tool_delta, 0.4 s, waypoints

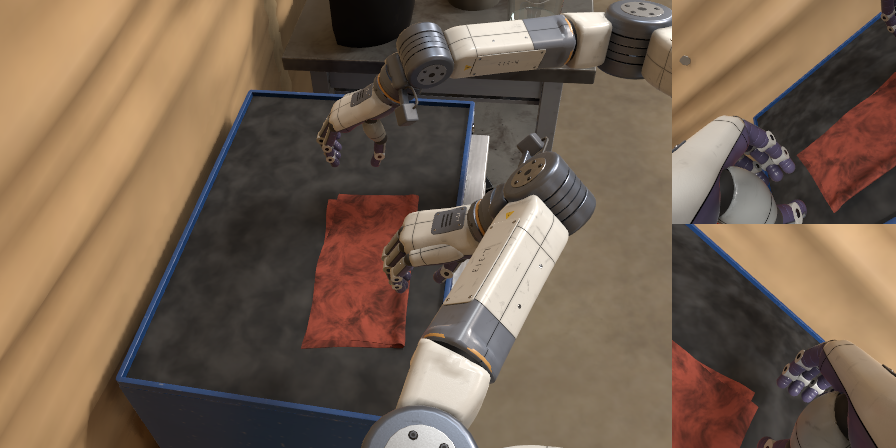R -49 785 844, -5 100 1, -99 -5 13, 50, tips 15 14 124, 21 79 126, 4 79 125, -13 80 122, -27 82 110. L 39 716 552, -16 99 4, 95 16 -25, 27, tips 15 -26 125, 21 -67 125, 4 -67 125, -13 -68 122, -27 -69 109. Base. Camera 1844, -8 74 67, 99 10 0

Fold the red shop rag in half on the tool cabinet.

R497514552504500490499t500500500i500500500m500500500r500500500l500500500 L500500500t500500500r500500500l500500500 B500500500
